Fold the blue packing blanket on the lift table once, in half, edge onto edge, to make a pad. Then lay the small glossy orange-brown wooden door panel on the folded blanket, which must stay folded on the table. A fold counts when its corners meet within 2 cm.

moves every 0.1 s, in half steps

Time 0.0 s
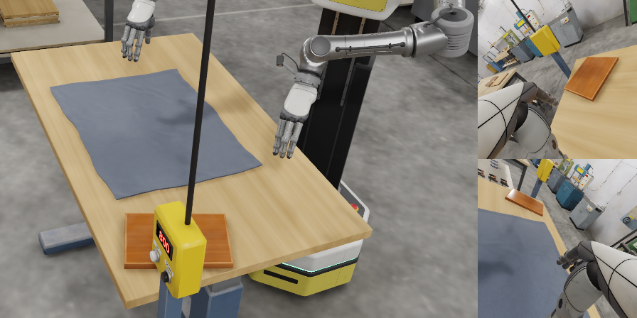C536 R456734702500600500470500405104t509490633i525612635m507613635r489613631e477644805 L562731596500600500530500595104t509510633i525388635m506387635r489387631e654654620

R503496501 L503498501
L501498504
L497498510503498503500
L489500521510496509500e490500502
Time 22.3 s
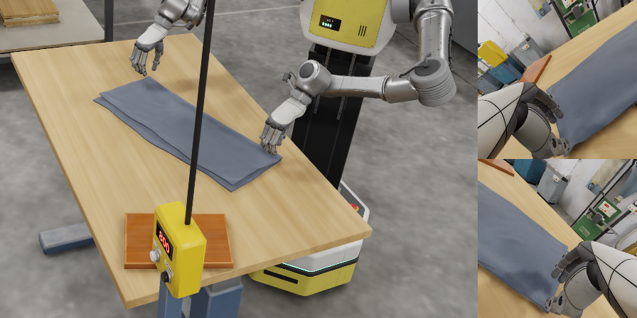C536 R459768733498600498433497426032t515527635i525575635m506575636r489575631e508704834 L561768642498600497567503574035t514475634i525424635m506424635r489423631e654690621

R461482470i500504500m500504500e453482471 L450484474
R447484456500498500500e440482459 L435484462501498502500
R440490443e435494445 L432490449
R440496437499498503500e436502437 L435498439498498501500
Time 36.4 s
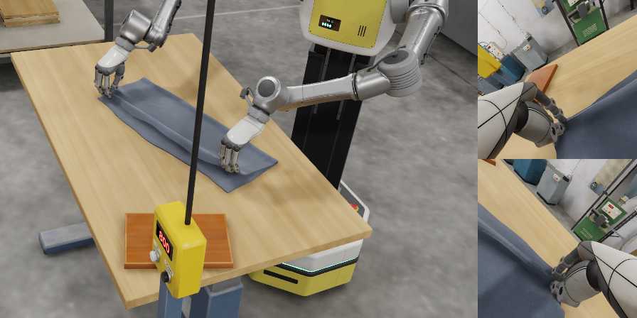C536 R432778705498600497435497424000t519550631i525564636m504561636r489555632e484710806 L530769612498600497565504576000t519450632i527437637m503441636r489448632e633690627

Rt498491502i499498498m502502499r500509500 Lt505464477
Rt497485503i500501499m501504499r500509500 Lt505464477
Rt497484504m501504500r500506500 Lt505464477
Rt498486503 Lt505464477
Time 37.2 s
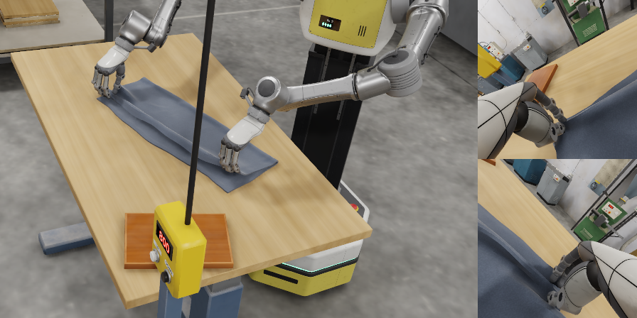C536 R432778705498600497435497424016t516534634i525566635m506566635r489566632e483710806 L530769612498600497565504576000t519450632i527437637m503441636r489448632e633690627

R497502499t498491501i500503500m500503500r500503500 Lt505464477
R497502499t499493501i500501500m500501500r500501500 Lt505464477
R497502499t498491500i500504500m500504500r500504500 Lt505464477
R497502499t499493500i500501500m500501500r500501500 Lt505464477
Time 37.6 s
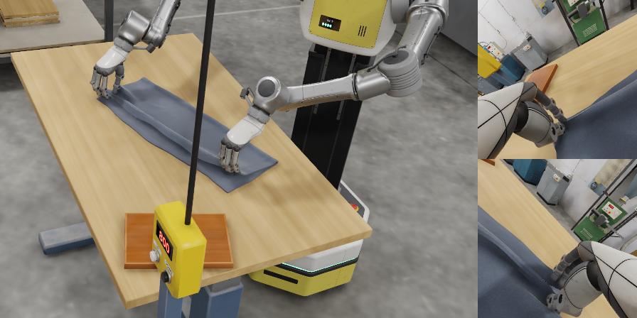C536 R432778704498600497435497424023t515529635i525568635m506569635r489569632e483710805 L530769612498600497565504576000t519450632i527437637m503441636r489448632e633690627

R497502499t499491500i500504500m500504500r500504500 Lt505464477
R497502499t499493500i500502500m500502500r500502500 Lt505464477
R498502501t499492500i500505500m500505500r500505500 Lt505464477
R497502499i500503500m500503500r500503500 Lt505464477
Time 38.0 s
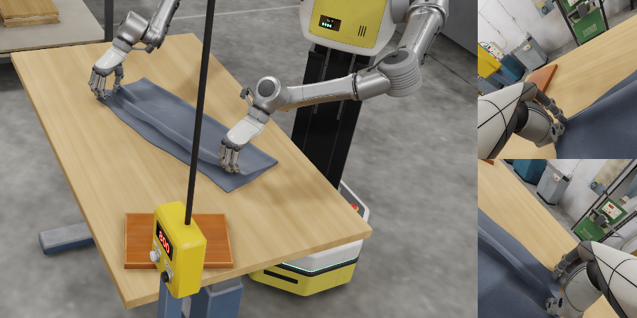C536 R431778703498600498435497424033t514524634i525572635m506573635r489573632e482711804 L530769612498600497565504576000t519450632i527437637m503441636r489448632e633690627

R497500499t499492500i500505500m500505500r500505500 Lt505464477
R497500499t499493500i500505500m500504500r500504500 Lt505464477
R499502498 Lt505464477
R499500498t499496501 Lt505464477
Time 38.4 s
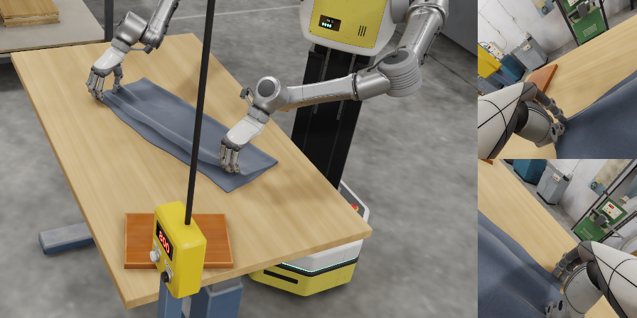C536 R430778702498600498435497424044t513518633i525578635m506578635r489579632e482711803 L530769612498600497565504576000t519450632i527437637m503441636r489448632e633690627

Rt500501501i500499500r500499500 Lt505464477
Rt501512499i499494499m500497500r500496500 Lt505464477
Rt502522496i499489498m500495499r500495500 Lt505464477
Rt502525494i499488497m500493498r500495500 Lt505464477
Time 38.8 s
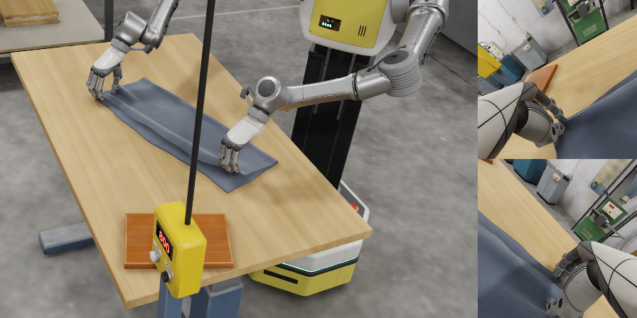C536 R430778702498600498435497424029t515528633i524572634m506575635r489575632e482711802 L530769612498600497565504576000t519450632i527437637m503441636r489448632e633690627

Rt500512498i500494499m500495499r500495500 Lt505464477
Rt499499501i500499501r500495500 Lt505464477
Rt498493503i500502502m500499501r500495500 Lt505464477
R503498501t498494502i500501501m500498501r500496500 Lt505464477
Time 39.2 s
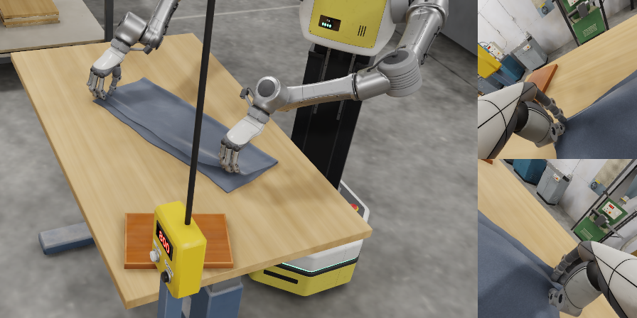C536 R429778702498600498435497424015t517537632i524568634m506571634r489569632e482711802 L530769612498600497565504576000t519450632i527437637m503441636r489448632e633690627

Rt498495502r500496500 Lt505464477
Lt505464477
Rr500498500 Lt505464477
Lt505464477
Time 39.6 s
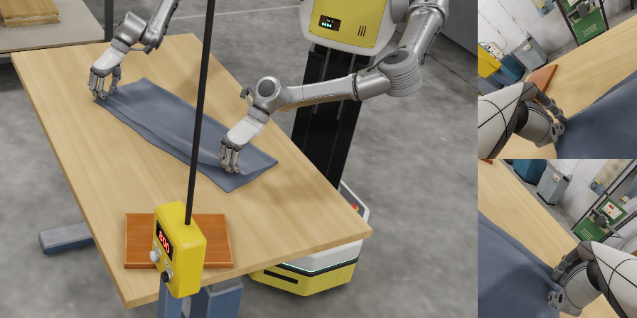C536 R429778702498600498435497424017t516535633i524568635m506569635r489565632e482711802 L530769612498600497565504576000t519450632i527437637m503441636r489448632e633690627

R503498503495500504500t499495501i501502501m500501501r500502500 Lt505464477
R507498506492500507500m500502501r500505500 Lt505464477
R507498508494500507500t499493501i501506500m500505500r500510500e513514512 Lt505464477
R507500508t499496501i500502500m500502500r500505500 Lt505464477
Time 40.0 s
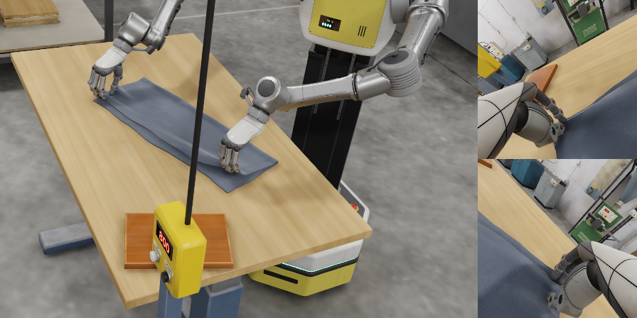C536 R430778702495600494435492424024t516532633i525572635m506572635r489572632e484713805 L530769612498600497565504576000t519450632i527437637m503441636r489448632e633690627

R507500506498500501500t499495501i500501500m500501500r500503500 Lt505464477
R507500506t500498501m500499500r500497500 Lt505464477
R507500506 Lt505464477
R507498506t500509498i499494499m500497499r500495500 Lt505464477
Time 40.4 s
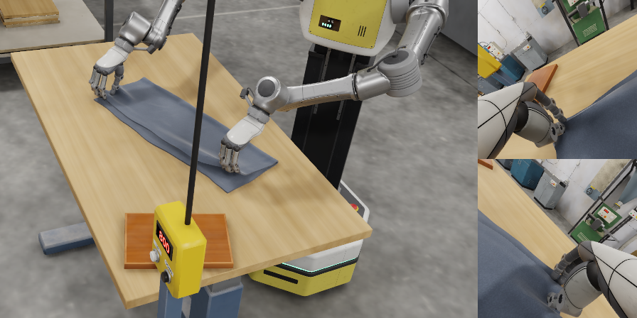C536 R431778703495600493435491424022t516533633i525572635m506572635r489570632e485713806 L530769612498600497565504576000t519450632i527437637m503441636r489448632e633690627

R507498506t502524492i498485496m500492498 Lt505464477
R507498506t504537483i498478492m500488496r500497500 Lt505464477
R506496504t504532483i498481492m500488496r500497500 Lt505464477
R507496506t503528484i498481492m499491496r500496500 Lt505464477
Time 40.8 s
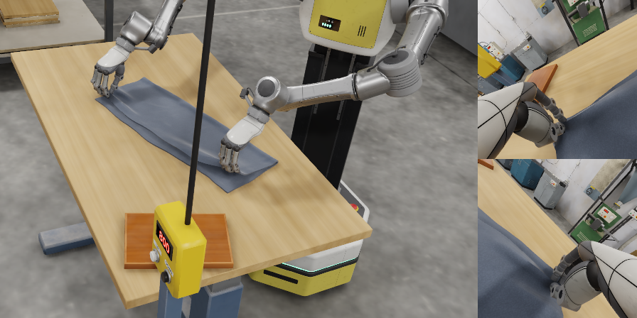C536 R431778704495600493435491425000t519548630i524564634m507564633r489566632e485713807 L530769612498600497565504576000t519450632i527437637m503441636r489448632e633690627

R507496506t503528484i497480491m499491496 Lt505464477
R507496506t503528484i497479491m500490496r500497500 Lt505464477
R506496504t503528484i497478491r500497500 Lt505464477
R506498504t503529483i498477490m500490496 Lt505464477
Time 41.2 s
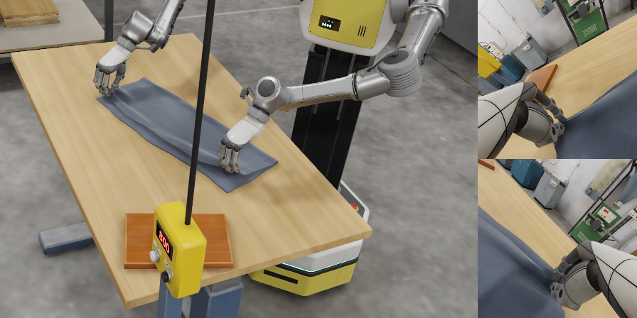C536 R432777705495600493435491424000t519549630i523565634m507562633r489562632e486713808 L530769612498600497565504576000t519450632i527437637m503441636r489448632e633690627

Rt503529483i499476490 Lt505464477
R503496503t503529483r500499500 Lt505464477
Rt503530483 Lt505464477
Rt503530482m500491496 Lt505464477
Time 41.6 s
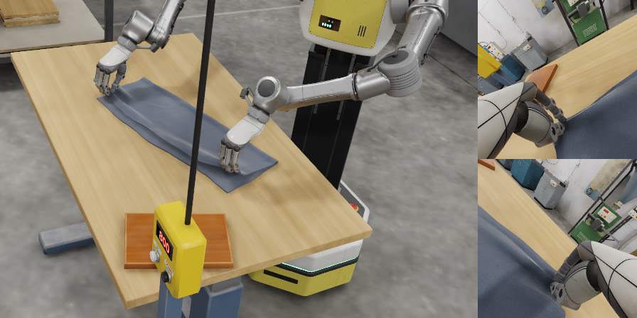C536 R433777705495600493435491424000t519549630i518564635m506561633r489560632e486713808 L530769612498600497565504576000t519450632i527437637m503441636r489448632e633690627

Rt503530482i503475489r500499500 Lt505464477
Rt503530482m500490496 Lt505464477
Rt503530482 Lt505464477
R503498501t503530482m500489495r500499500 Lt505464477
Rt503530482i497475489 Lt505464477
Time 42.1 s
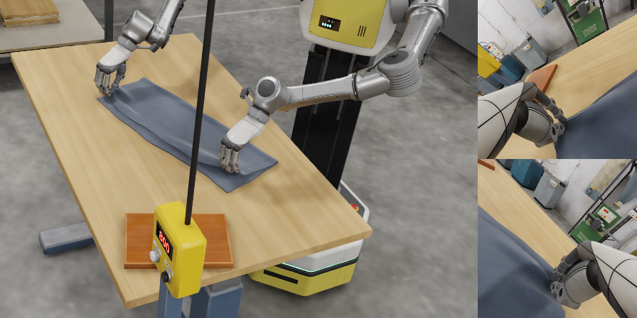C536 R433777705495600493435491425000t519550630i524564635m506562634r489559632e486713808 L530769612498600497565504576000t519450632i527437637m503441636r489448632e633690627

Rt503530482r500499500 Lt505464477
R502486499t503530482i496475489m499488495r500499500 Lt505464477
R499474498t504531482m499487494r500498500 Lt505464477
R498468494t504531482 Lt505464477
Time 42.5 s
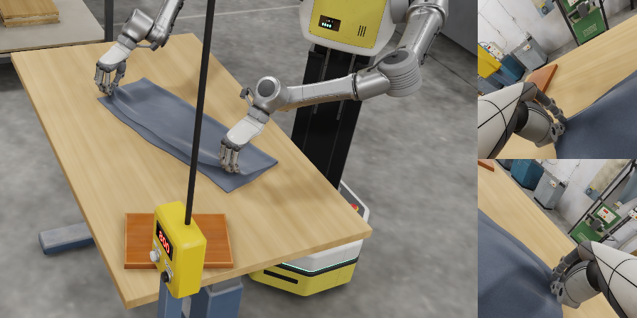C536 R432775705495600493435491425000t519551630i525563635m506562635r489558632e486711808 L530769612498600497565504576000t519450632i527437637m503441636r489448632e633690627

R496470489t504531481i496474488m500487494 Lt505464477
R495474487t504531481m500486494 Lt505464477
R494476485t504531481r500499500 Lt505464477
R498484490t504532480i496473487 Lt505464477
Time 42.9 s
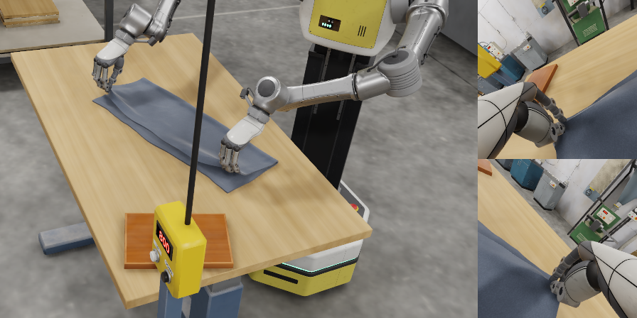C536 R431770702495600493435491424000t519551630i524563636m506561635r489556632e483708807 L530769612498600497565504576000t519450632i527437637m503441636r489448632e633690627

Rt504532480i496472487m500486493 Lt505464477
Rt504532480 Lt505464477
Rt504532480 Lt505464477
Rt504532480r500499500 Lt505464477
Rt504532480 Lt505464477
Rt504532480 Lt505464477
Rt504532480 Lt505464477
Rt504532480 Lt505464477
Rt504532480 Lt505464477
Rt504532480 Lt505464477
Rt504532480 Lt505464477
Rt504532480 Lt505464477
Rt504532480 Lt505464477
Rt504532480 Lt505464477
Rt504532480 Lt505464477
Rt504532480 Lt505464477
Rt504532480 Lt505464477
Rt504532480 Lt505464477
Rt504532480 Lt505464477
Rt504532480 Lt505464477
Rt504532480 Lt505464477
Rt504532480 Lt505464477
Rt504532480 Lt505464477
Rt504532480 Lt505464477
Rt504532480 Lt505464477
Rt504532480 Lt505464477
Rt504533480 Lt505464477
Rt504533480 Lt505464477
Rt504533480 Lt505464477
Rt504532480 Lt505464477
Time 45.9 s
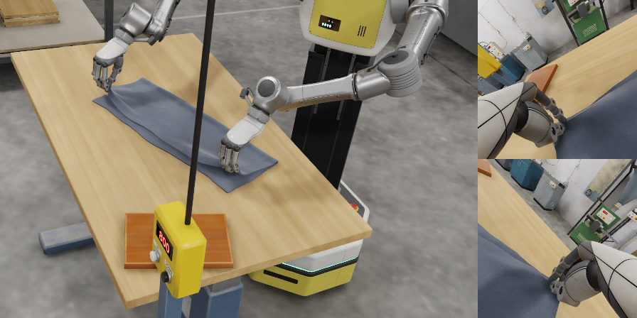C536 R431769702495600493435491425000t519551631i525564636m507561635r489555632e483708806 L530769612498600497565504576000t519450632i527437637m503441636r489448632e633690627

Rt504532479 Lt505464477
Rt504532479 Lt505464477
R502498499t504532479 L502498499t505464477
R499502492t504532480 L504504492t505464477
R499510485t504532480 L505510485t505464477e493502503
R499518485t504532480 L505520485t505464477
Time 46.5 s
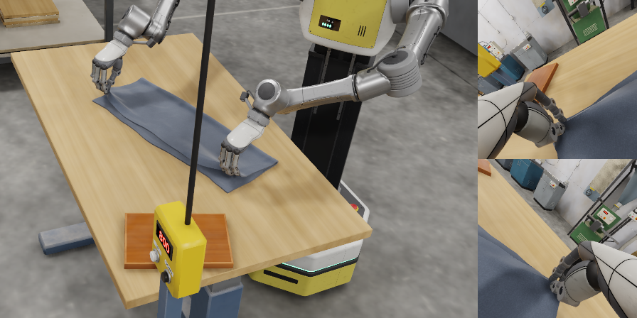C536 R430771699495600493435491424000t519551631i525564636m507561635r489555632e482709804 L530770610498600497565504576000t519450632i527437637m503441636r489448632e633690627

R501524491t504532479 L503524490t505464477
R503524497t504532479 L503526497t505464477
R502520499t504532480 L504520499t505464477
R503512501t504532480 L504512500t505464477
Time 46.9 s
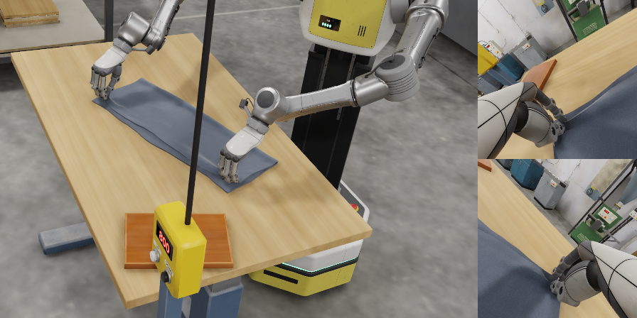C536 R430776699495600493435492424000t519551631i525564636m507561635r489555632e483713802 L531776609498600497565504576000t519450632i527437637m503441636r489448632e633694628

Rt504532480 Lt505464477
Rt504532480 Lt505464477
Rt504532480 Lt505464477
Rt504532480 Lt505464477
Rt504532480 Lt505464477
R502498499t504532480 Lt505464477
R499498498t504532480 L499500498t505464477
R497500497t504532481 L498502494t504465479i493529486
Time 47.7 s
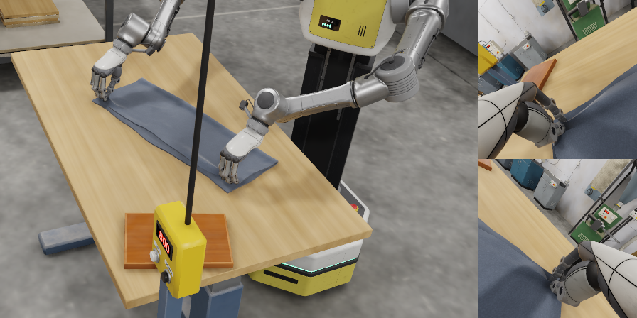C536 R430777698495600493435491425000t519551631i525564636m507561635r489555632e483714802 L530776609498600497565504576000t519450632i527437637m503441636r489448632e633694628

R499502496t502520489i496480491m499491495r500503500 L499504496t502477487i495521490m503510494r500496500
Rt499502499i498490496m499496498r500505500 L500504500t500495498i497511496m503505498r500495500
R503500501t497486503i500501499m500504500r500509499 Lt498511502i498500498m502496499r500489500
Rt497481503i500504499m500507500r500509499 L503498501t497517503i498496499m502491500r500488500
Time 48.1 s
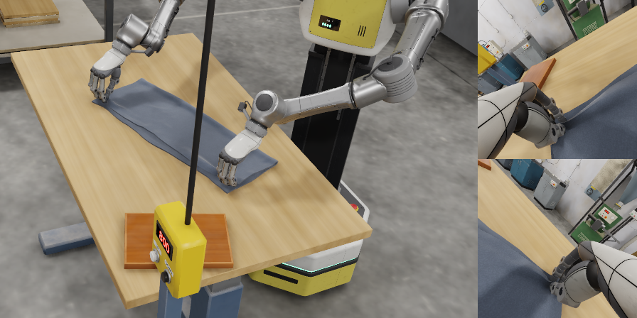C536 R429777698495600493435491424000t518547632i525564636m506562635r489560631e483714801 L530777608498600497565504576000t518454633i526437636m505439636r489441631e632695629

Rt497481503i500505499m500507500r500508500 Lt497517502i498494499m502491499r500490500
R501498502t498486502i500504500m500504500 Lt498513501i500495500m501494500
Ri500501500m500501500 Lt499508500i500499500m500499500
Rt499492500i500502500m500502500r500503500 Lt499506500i501499500m500499500r500498500
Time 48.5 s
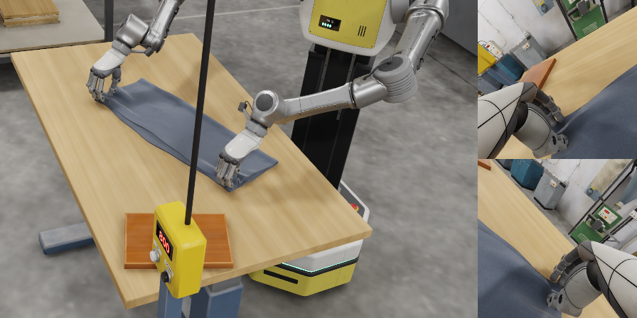C536 R429777698495600493435491424022t515530635i525568635m506569635r489568631e482714801 L530777608498600497565504576023t515471634i525432635m507431635r489432631e632695629

R502500499 L500498500t499505500i500498500r500498500
R499500498t499494500i500503500m500502500r500503500 L499498498t499505500i500496500m500497500r500496500
R499498498t499494500i500503500m500502500r500503500 L499498496i500496500m500497500
R499498498t499494500i500504500m500504500r500505500 L499498496t500503499i500496500m500496500r500496500
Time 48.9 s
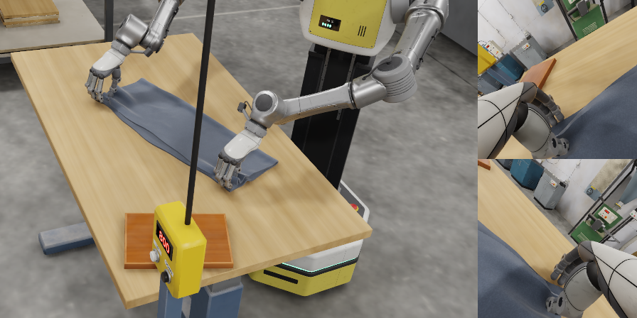C536 R429777697495600493435491425030t514525634i525572635m506571635r489572631e482714801 L529777608498600497565504576031t514476634i525428635m507429635r489428631e632695629

R499498496t499494500i500504500m500504500 L499498496t500503499i500497500m500496500r500496500
R497498497t499495500i500504500m500504500r500504500 L499496496i500497500m500496500r500496500
R497498497t499495500i500503500m500504500r500503500 L499496496t499503500i500496500m500496500r500496500
R499498496t499495500i500504500m500504500r500504500 L499498496t499504500i500496500m500496500r500496500
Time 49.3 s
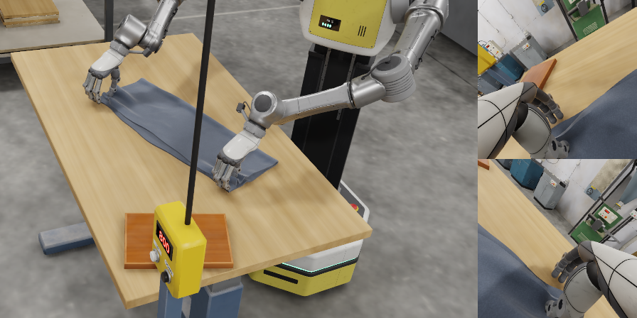C536 R428777696495600493435492425040t514520634i525576635m506577635r489577631e482714800 L529777607498600497565504576039t514479633i525424635m507424635r489423631e631695629

R498498494i500504500m500504500r500504500 L497498497t500501501i500496500m500496500r500496500
R496498495t499496500i500504500m500503500r500503500 L496498495i500496500m500497500r500497500
R497496497r500502500 L496498495
R497496497t500500501 L499498496i500499500
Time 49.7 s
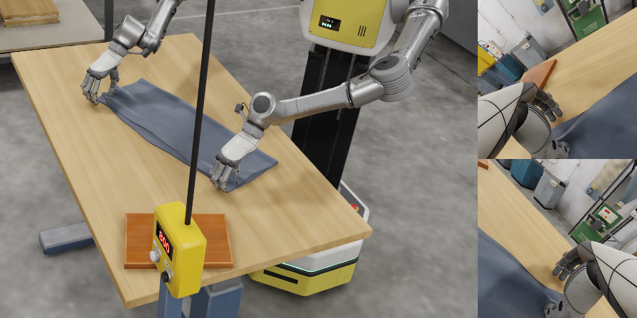C536 R427777695495600493435492425049t513515634i525581635m506581635r489581631e481714798 L527777605498600497565504576045t514480634i525419635m507419635r489419632e630696630

R496494495t500502501 L499494496
R499488496t500503501 L499488496
R499478498t501504500 L499478498
R502464499 L503466501e496472495
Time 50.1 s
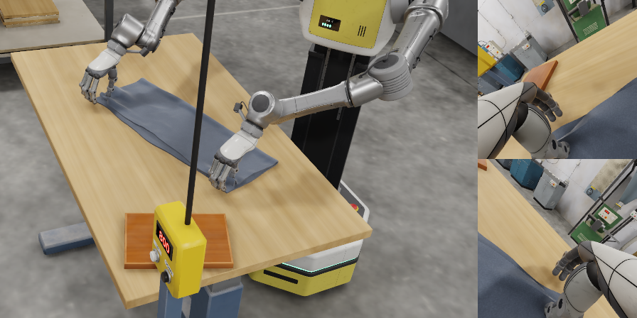C536 R426775694495600493435492424047t513518635i525581635m506581635r489582631e480713798 L527775605498600497565504576045t514480634i525419635m507419635r489418632e629694630

R503448501 L503450501
R503440503t500501500 L503438501
R503440501e485454501 L503440501
R503450501e487458499 L503450501
